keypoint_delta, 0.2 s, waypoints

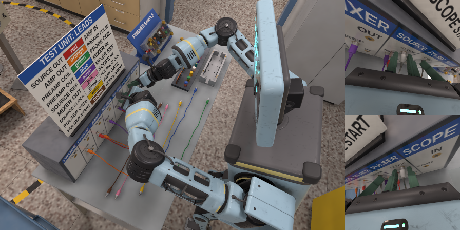R -109 872 758, -76 65 6, 36 34 87, 26. L -145 873 672, -55 63 54, 36 -41 84, 24. Base. Camera 1895, 9 82 56, 99 -10 0

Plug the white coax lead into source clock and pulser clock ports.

R499500498503502508501498500 L499498501498504494502500502 B500500500
